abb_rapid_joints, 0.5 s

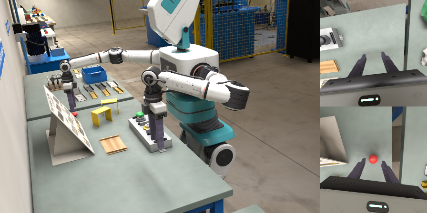R joints 96 40 -110 36 106 -85 8, 593 -474 909, -1 0 -100, -24 -97 0, 62. L joints 113 80 -95 116 102 -104 -141, 361 380 1018, 1 0 -100, -2 100 0, 59. Torso joints 348. Base. Camera 715 1454 1606, -31 -88 -37, -93 36 -8
T_ROB_R: MoveAbsJ [96.0,40.0,-110.1,36.0,106.0,-84.8,8.1], vmax, fine, tool0;
T_ROB_R: g_MoveTo 62.1;
T_ROB_L: MoveAbsJ [112.9,79.9,-94.6,116.5,101.6,-103.9,-141.0], vmax, fine, tool0;
T_ROB_L: g_MoveTo 58.5;
Set_torso [348.2];
Set_base [0.0,0.0,0.0];

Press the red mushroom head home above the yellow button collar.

T_ROB_R: MoveAbsJ [94.8,39.9,-109.8,36.0,105.8,-83.5,8.3], vmax, fine, tool0;
T_ROB_L: MoveAbsJ [112.8,79.8,-94.7,116.4,101.6,-103.9,-140.9], vmax, fine, tool0;
